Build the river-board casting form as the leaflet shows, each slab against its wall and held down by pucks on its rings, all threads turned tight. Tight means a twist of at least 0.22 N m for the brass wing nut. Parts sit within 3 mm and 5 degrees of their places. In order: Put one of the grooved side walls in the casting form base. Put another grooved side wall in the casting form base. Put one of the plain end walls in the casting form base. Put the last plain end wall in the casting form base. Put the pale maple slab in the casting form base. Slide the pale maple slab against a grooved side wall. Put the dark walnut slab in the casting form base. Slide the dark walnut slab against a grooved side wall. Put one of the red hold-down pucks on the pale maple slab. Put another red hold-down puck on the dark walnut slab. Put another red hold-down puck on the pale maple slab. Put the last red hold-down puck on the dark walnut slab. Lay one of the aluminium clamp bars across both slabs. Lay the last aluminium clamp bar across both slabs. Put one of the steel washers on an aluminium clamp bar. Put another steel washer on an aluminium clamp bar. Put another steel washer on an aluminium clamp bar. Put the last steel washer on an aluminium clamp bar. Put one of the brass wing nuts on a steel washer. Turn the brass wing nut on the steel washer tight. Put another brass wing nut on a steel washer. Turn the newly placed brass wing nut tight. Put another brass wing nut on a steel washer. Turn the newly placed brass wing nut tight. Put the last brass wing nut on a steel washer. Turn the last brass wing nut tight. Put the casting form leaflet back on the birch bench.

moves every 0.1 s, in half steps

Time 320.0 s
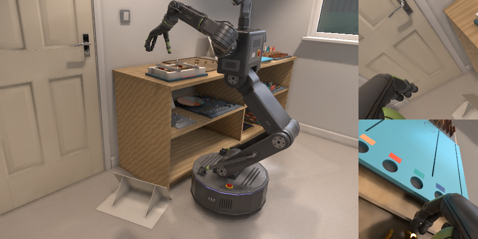C521 R614599851500600501578500562031t515524624i524570626m506570626r490540566l479539560e651540784 L477546611500600500584500445096t515512623i521394624m504394625r487393622l472396602e545522545

R496508498
R496506498
hold
R498500500
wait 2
Rt500504500i500494500m500495500
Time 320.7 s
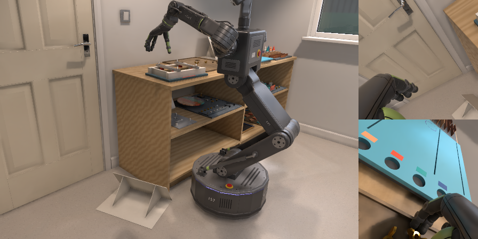C521 R613600851500600501578500562030t515524624i524570626m506569626r490540566l479539560e650540784 L477546611500600500584500445096t515512623i521394624m504394625r487393622l472396602e545522545

hold
Ri500494500m500494500
Rt500504501i499493500m500494500
Ri500494500m500494500
Rt500504500i500493499m500494499
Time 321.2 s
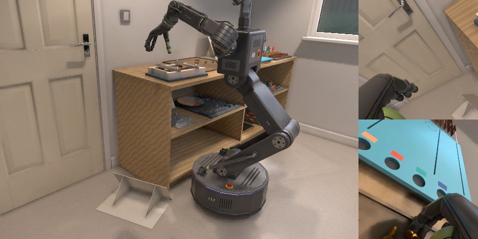C521 R613600851500600501578500562015t515530625i524560626m506560626r490540566l479539560e650540784 L477546610500600500584500445096t515512623i521394624m504394625r487393622l472396602e545522545

Rt500506499i500493499m500494499
Rt500507500i500494500m500495500
Rt500501500i500495500m500495500
Rt500504498i499499499m500499499r500500499
Rt500508497i498498498m500498498r500500498l500501498
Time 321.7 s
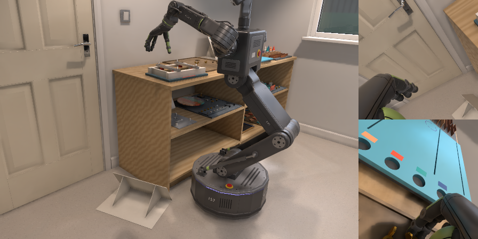C521 R613600851499600501578500562009t515531625i524555626m506556626r490540566l479539560e650540784 L477546610500600500584500445096t515512623i521394624m504394625r487393622l472396602e545522545

Rt501514495i498497497m500497497r500500497l501500497
Rt501512497r500500497
Ri499494498m499495498r500500497l501501497
Rr500500497l501500497
Rr500500497
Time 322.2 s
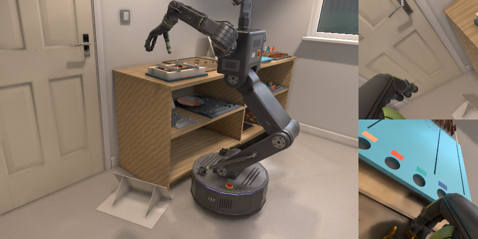C521 R613600851500600501578500562008t516534624i524556625m506556625r490540561l479540555e650540784 L477546610500600500584500445096t515512623i521394624m504394625r487393622l472396602e545522545

Rr500500497l500500498
R498494500
R498484500r500501497l500500498
R496466498
R492450495500496500500t500511497l500501498
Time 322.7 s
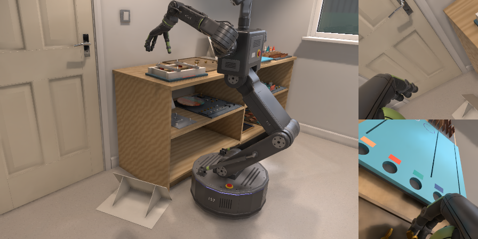C521 R613596850500600501578500562008t515533624i524556625m506556625r490541558l479539552e651540784 L477546611500600500584500445096t515512623i521394624m504394625r487393622l472396602e545522545

R481452486500488500500
R461468470500476500500r500501499
R446482460500466500500
R440486455500464500500
R441488453500464500500r499501499l500501499
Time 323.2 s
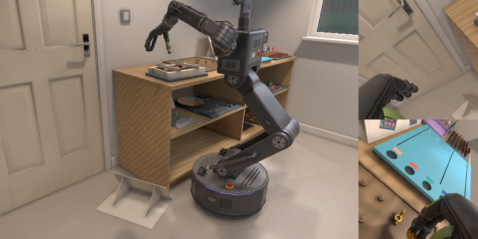C521 R601588841499600501559499581008t515533624i524556625m506556625r490541557l478541551e653539783 L477546611500600500584500445096t515512623i521394624m504394625r487393622l472396602e545522545

R443490454498462500500
R442490456498462502500
R440490455500462502500
R441488453500462500500
R441488453500462500500
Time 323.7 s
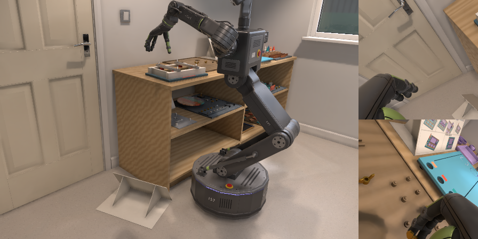C521 R585586828499600501526499597008t515533624i524556625m506556625r490542556l478542551e653539783 L477546610500600500584500445096t515512623i521394624m504394625r487393622l472396602e545522545

R440490455498464500500
R442490456498464500500
R442488456500464500500
R443490454500464500500e481488506
R441490453500462500500e479482506
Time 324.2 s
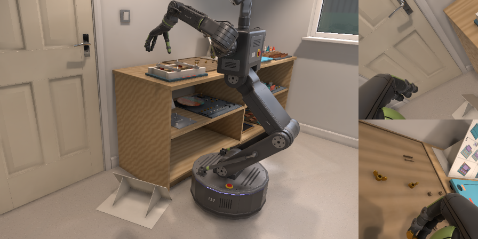C521 R569583815499600501491499600008t515533624i524556625m506556625r489542556l478542551e649537785 L477546610500600500584500445096t515512623i521394624m504394625r487393622l472396602e545522545

R438488455500462502500e477488510
R440490455500464502500e475494509
R441492453498464500500e475486509
R441490453498462500500e471484509
R441488453500462500500e465490510
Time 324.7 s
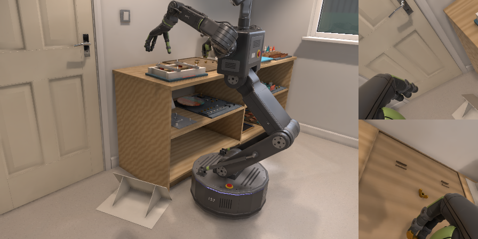C521 R553580802499600500457500590008t515533624i524556625m506556625r490542556l478542551e641534788 L477546610500600500584500445096t515512623i521394624m504394625r487393622l472396602e545522545

R441490453500462500500e463492510
R440492455500464502500e463488508
R440492455500464502500e463484506
R441488453500462500500
R441488453498462500500
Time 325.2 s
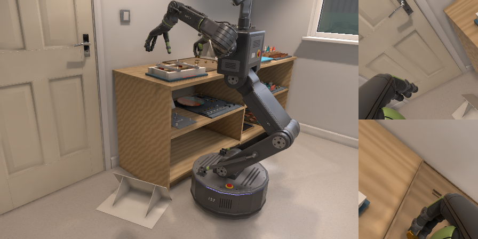C521 R536578789499600500428499569008t515534624i524556625m506556625r489542556l478542551e630530790 L477546610500600500584500445096t515512623i521394624m504394625r487393622l472396602e545522545

R441492453498464502500
R441492453500464502500
R440492455500462500500
R440492455500462500500
R441490453500464502500
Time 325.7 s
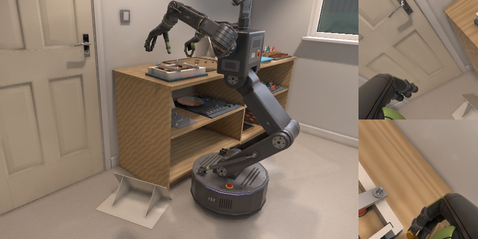C521 R519576776500600500408499540008t515534624i524556625m506556625r489542556l478542551e617527791 L477547610500600500584500445096t515512623i521394624m504394625r487393622l472396602e545522545

R441492453500464502500e446488496
R440492455500462500500e444488494
R440492455498462500500e443492492
R441492453498464502500e443498490
R441492453500464502500e441500488
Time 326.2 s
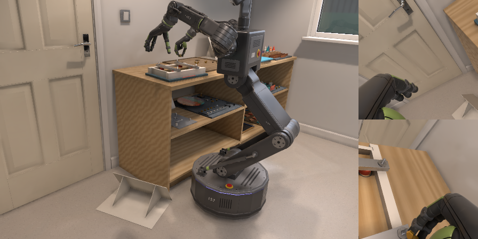C521 R503574763500600500400500506008t515534624i524556625m506556625r489542556l478542551e601525789 L477547610500600500584500445096t515512623i521394624m504394625r487393622l472396602e545522545

R443494454500462502500e441504486
R442492456500462502500e438504481
R442494456500464500500
R443494454500464500500
R442494456500462502500
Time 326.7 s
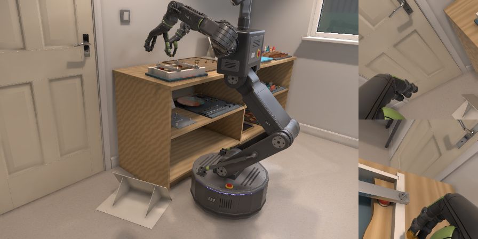C521 R486573750500600500404500470008t515534624i524556625m506556625r489542556l478542551e582527783 L477547610500600500584500445096t515512623i521394624m504394625r487393622l472396602e545522545

R442494456500462502500
R442494456500464502500
R444494456500464500500
R446496458500464500500e434512444
R456502465500470502500e441508447
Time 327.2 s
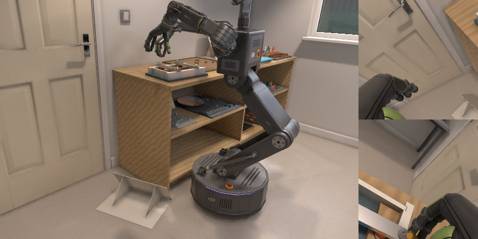C521 R470572738500600499420500440008t515534624i524556625m506556625r489542556l478542551e563532770 L476547610500600500584500445096t515512623i521394624m504394625r487393622l472396602e545522545

R470510477500480502500
R485518486500488502500
R497518494
R502516500
R502506502
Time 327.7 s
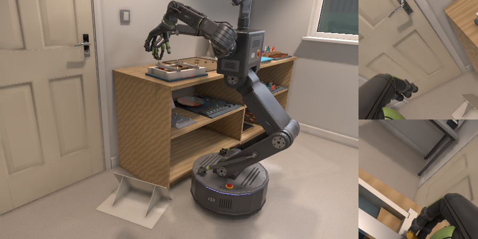C521 R467577735499600499425499434008t515534624i524556625m506556625r489542556l478542551e557535765 L477547611500600500584500445096t515512623i521394624m504394625r487393622l472396602e545522545

hold
Rt500510497m500494497r500501500
hold
hold
hold
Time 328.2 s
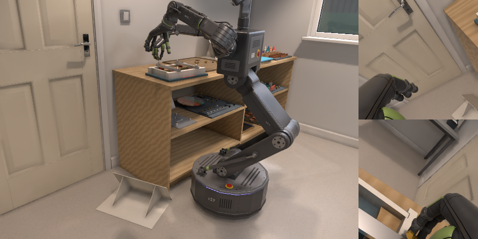C521 R467577735499600499425499434008t515533624i524556625m506556625r490543556l478542551e557535765 L476547610500600500584500445096t515512623i521394624m504394625r487393622l472396602e545522545

R506498503t500508498i499495499m500496498
R508498501t500507498i499496499
hold
Rl500500501
R502496502
hold
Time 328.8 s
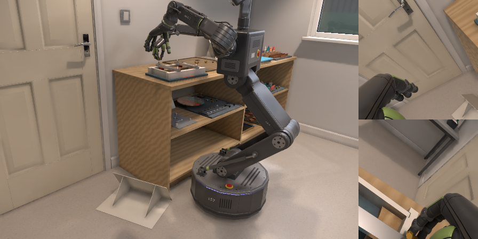C521 R467577735499600499425499434008t515533624i523556625m506556625r490543556l478542551e558535765 L476547610500600500584500445096t515512623i521394624m504394625r487393622l472396602e545522545

R502498500500498500500
R502500500500494498500
R502500500500490498500
R502500500500490498500
R502500500500490498500
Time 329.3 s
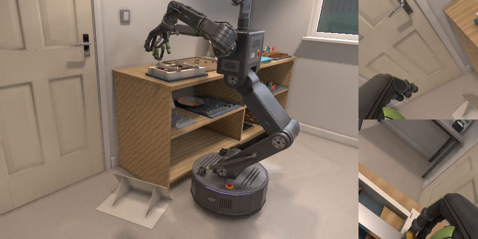C521 R467577735501600500429500430008t515533624i523556625m506556625r490543556l478542551e556536763 L476547610500600500584500445096t515512623i521394624m504394625r487393622l472396602e545522545

R502500500500490498500
R502500500498490498500
R500498498498490498500
R502500500500492498500
R502502500
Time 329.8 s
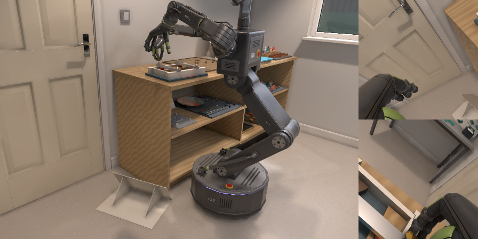C521 R467578735503600499435501424008t515533624i523556625m506556625r490543556l478542551e553536760 L476547610500600500584500445096t515512623i521394624m504394625r487393622l472396602e545522545

hold
R502498502500500500500
hold
hold
hold
R502498498
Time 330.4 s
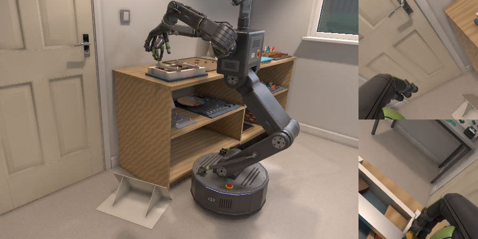C521 R467578735503600499436502423008t515533624i523556625m506556625r490543556l478542551e553537759 L476547610500600500584500445096t515512623i521394624m504394625r487393622l472396602e545522545

R502500498502500502500
Rm500497499l501500500
hold
hold
R502500500500500502500
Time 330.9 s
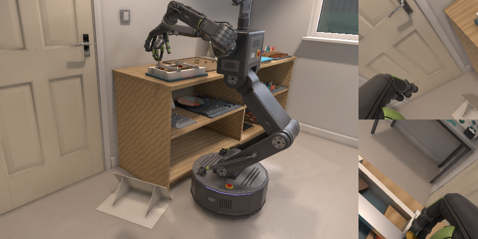C521 R467578735502600500436502423008t515533624i523556625m506557625r490543556l478542551e553537760 L476547610500600500584500445096t515512623i521394624m504394625r487393622l472396602e545522545

hold
R504502500
R504504500t501508498m500496498
R502504500500500502500
R502502500t501509497
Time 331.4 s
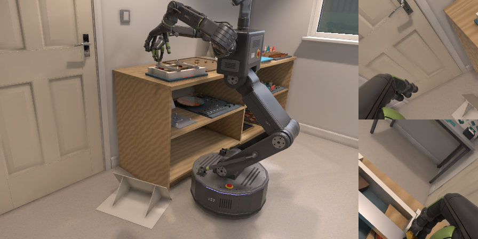C521 R467580735501600500436501423008t515533624i523556625m506556625r490543556l478542551e554538761 L476547610500600500584500445096t515512623i521394624m504394625r487393622l472396602e545522545

Ri499495498
hold
hold
R502504500t501519494i498491496m500491496r500500501
R502508500t503531486i497484493m499485492l501499501
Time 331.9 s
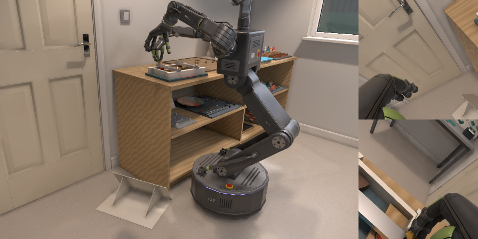C521 R467581735501600500436501423007t515534624i523555625m506556625r490543557l478542551e554538761 L476547610500600500584500445096t515512623i521394624m504394625r487393622l472396602e545522545

R502508500t505539480i496481490m499481489
R504506500i496480490r500500499l501500500
Rt505532485i496484493m500485492l500501499
R502500498t507532485m501487493
Rt508536482i495482492m502485492
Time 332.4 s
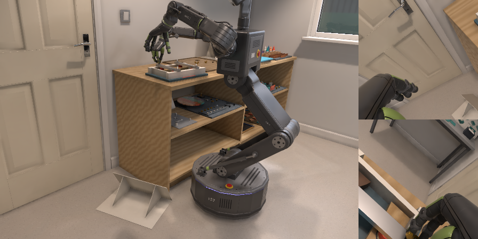C521 R467582735501600500436501424003t513535624i526554625m505553624r490543556l478542551e554539761 L476547610500600500583500445096t515512623i521394624m504394625r487393622l472396602e545522545

Rt508533484i495485492m502488493
Rt505526489i495487494m499489494
Rt502509497i498496498m501496498
Rt500499500i499501500m500501500
Rt500497500i500504500m500504500
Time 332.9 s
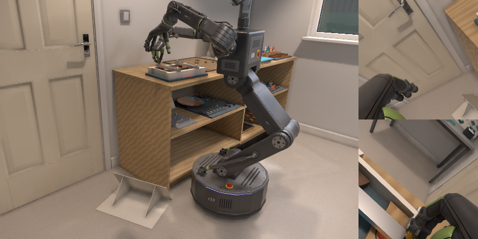C521 R467582735501600500436501423006t513533624i526555625m506554624r490543556l478542551e554539761 L476547610500600500584500445096t515512623i521394624m504394625r487393622l472396602e545522545

Rt500496500i501505500m500505500
Rt501490500i500514500m500514501r500499502l501498502
Rt502489500i499513500m501515501r500498506l500499503
Rt502494500i498508500m501510501r500499504l501498506
Rt501500501i498502501m500502501r500499503l500499505
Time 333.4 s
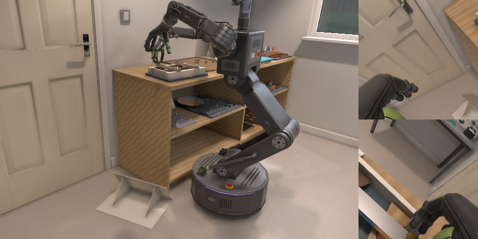C521 R467582735501600500436501423032t515523624i525569625m506570625r490541561l479540555e554539761 L477547610500600500584500445096t515512623i521394624m504394625r487393622l472396602e545522545

Ri498500501r500500502l500499502
Rt500502500l500500502
Rr500500502
Rr500500502
Rr500500502l501500502
Rr500500502
R502494500
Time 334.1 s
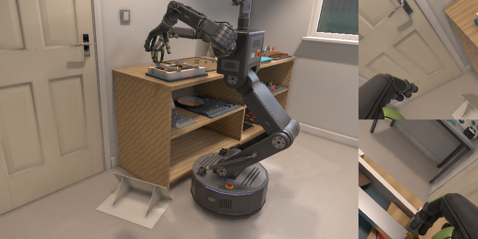C521 R467582735501600500436501423028t515525624i524569626m506568625r490541565l479539559e554539761 L476547610500600500584500445096t515512623i521394624m504394625r487393622l472396602e545522545

R502476500r500499501
R502460500500504500500r500499501
R500466500500520500500e509472509
R498480500500536502500
R498488500500548502500
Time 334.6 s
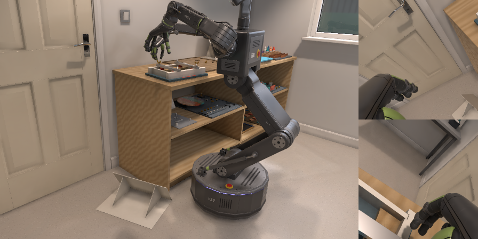C521 R466576735501600500422500437028t515525624i524569626m506568625r490540566l479539560e556534763 L476547610500600500584500445096t515512623i521394624m504394625r487393622l472396602e545522545

R498492500500554502500
R496492500500556502500
R494492501500556502500
R494492499500554500500e503456492
R496492500500552500500
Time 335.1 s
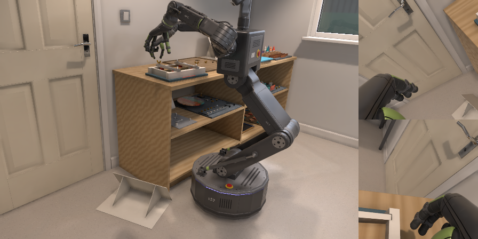C521 R464574734500600500401500483028t515525624i524569626m506568625r490540566l479539560e560525766 L476547610500600500584500445096t515512623i521394624m504394625r487393622l472396602e545522545

R496492500500542500500
R498494500498534500500
R498494502500524502500
R500496502500516500500
hold
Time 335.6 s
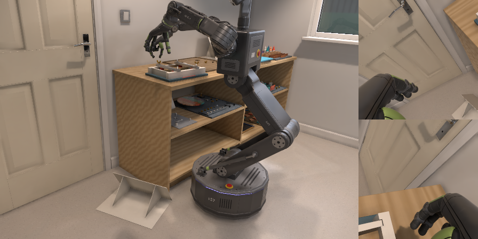C521 R463573734500600499400500508028t515525624i524569626m506568625r490540566l479539560e559520763 L477547610500600500584500445096t515512623i521394624m504394625r487393622l472396602e545522545

R502498500
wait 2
Rt505502501i501504500m500501500
Rt528515498i502523500m501512503r500500505l500499501
Rt547534485i503547493m500535503r498510535l499500516
Rt547552468i502564476m499565491r494552554l492520539
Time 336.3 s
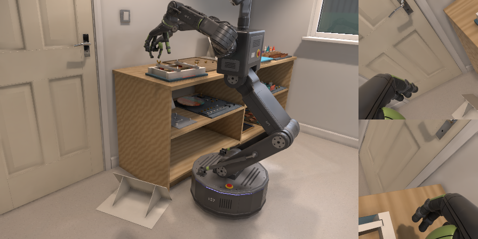C521 R463573734500600499400500508034t541537623i526591626m506582629r490539575l479538563e559520762 L477547610500600500584500445096t515512623i521394624m504394625r487393622l472396602e545522545

Rt522560457i501549474m498566479r493594532l482563537
Rt497549461i500526482r494595497l482578514
Rt486529478i500508493r498559477l486563487
Rt492508495i498498502m500503497r500517488l496528483
Rt496494506i493478517m499479513r500496504l499507493
